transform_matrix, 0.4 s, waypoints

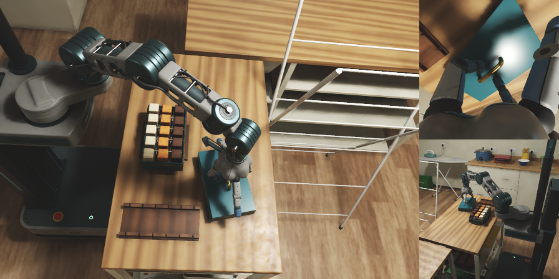R 642 -197 69, 0 0 -100, 98 20 0, 31, tips 0 -25 158, 124 0 138, 0 25 158, -124 0 138. Base. Camera 492 -594 1011, 9 49 -87, 100 0 10
matrix: -0.204 0.979 -0.001 0.642 0.979 0.204 0.002 -0.197 0.002 0.000 -1.000 0.069; gripper: 0.031; thumb: 0.000 -0.025 0.158; index: 0.124 0.000 0.138; middle: 0.000 0.025 0.158; ring: -0.124 0.000 0.138
base: 0.000 0.000 0.000

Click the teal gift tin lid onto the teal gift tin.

matrix: -0.205 0.979 0.000 0.642 0.979 0.205 0.001 -0.196 0.001 0.000 -1.000 0.069; gripper: 0.016; thumb: 0.000 -0.016 0.159; index: 0.127 0.000 0.135; middle: 0.000 0.019 0.158; ring: -0.128 0.000 0.134
